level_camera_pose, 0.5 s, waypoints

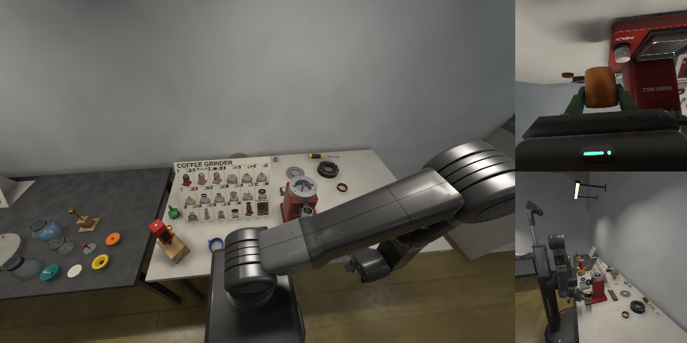R 321 712 372, -7 50 87, -100 0 -8, 54. Base. Camera 816, 0 72 69, 100 0 0
R580678343493550587400500492054 B500500500

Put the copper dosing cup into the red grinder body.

R558680340493550586400500492049
